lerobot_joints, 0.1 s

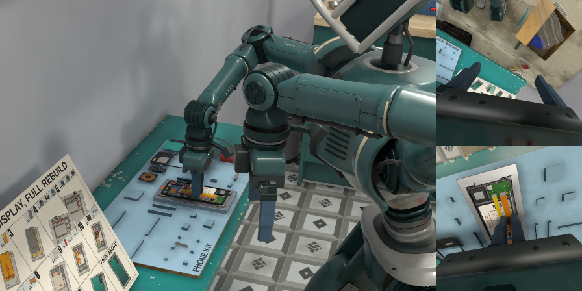R joints 87 63 -111 118 -103 70 -102, 374 -272 824, 0 0 -100, 35 94 0, 10. L joints -6 123 27 128 -53 84 -134, 307 282 1098, 0 0 -100, 0 100 0, 110. Torso joints 381. Base. Camera 456 1147 1625, -8 -90 -43, -100 7 4
{"right_j1.pos": 87.0, "right_j2.pos": 63.1, "right_j3.pos": -111.1, "right_j4.pos": 117.9, "right_j5.pos": -103.0, "right_j6.pos": 69.8, "right_j7.pos": -102.3, "right_grip.pos": 9, "left_j1.pos": -5.9, "left_j2.pos": 122.7, "left_j3.pos": 26.5, "left_j4.pos": 128.3, "left_j5.pos": -53.1, "left_j6.pos": 83.6, "left_j7.pos": -134.3, "left_grip.pos": 100, "t1.pos": 380.6, "forward.pos": 0.0, "left.pos": 0.0, "turn_left.pos": 0.0}

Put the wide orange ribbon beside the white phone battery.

{"right_j1.pos": 86.7, "right_j2.pos": 63.0, "right_j3.pos": -111.2, "right_j4.pos": 117.7, "right_j5.pos": -103.2, "right_j6.pos": 69.6, "right_j7.pos": -102.3, "right_grip.pos": 14, "left_j1.pos": -5.9, "left_j2.pos": 122.7, "left_j3.pos": 26.5, "left_j4.pos": 128.3, "left_j5.pos": -53.1, "left_j6.pos": 83.6, "left_j7.pos": -134.3, "left_grip.pos": 100, "t1.pos": 380.6, "forward.pos": -0.1, "left.pos": 0.0, "turn_left.pos": 0.0}
